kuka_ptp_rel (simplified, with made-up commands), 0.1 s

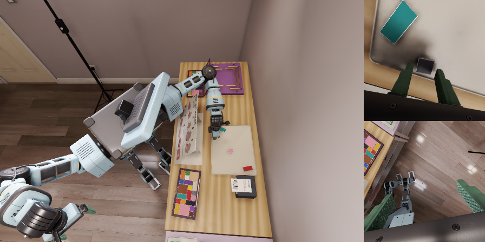R joints 25 134 31 89 138 -112 21, 358 -398 530, 0 0 -100, 0 -100 0, 110. L joints -56 91 58 128 74 -71 91, 328 418 33, 0 0 -100, 77 -64 0, 38. Torso joints 410. Base. Camera 690 -109 1310, -41 30 -86, 69 72 -7

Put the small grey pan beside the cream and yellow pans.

L: PTP_REL {A1 -0.24, A2 0.36, A3 -0.41, A4 -0.11, A5 -0.38, A6 0.55, A7 0.39}
